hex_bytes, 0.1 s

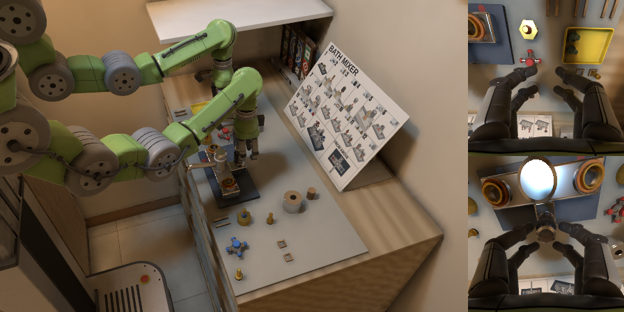R 32 799 785, 0 100 0, -21 0 98, 38, tips 18 -27 146, 18 28 146, -18 19 145, -18 -19 145. L -37 772 988, 0 100 0, -32 0 95, 27, tips 19 22 146, 18 -22 147, -18 -21 146, -18 21 146. Base. Camera 896, 0 72 69, 100 0 0

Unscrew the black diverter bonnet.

8007D1803805807AACCA58008008008007E3804800800800800800800800800800800800800C93800800800800800800800800800800800800800800800
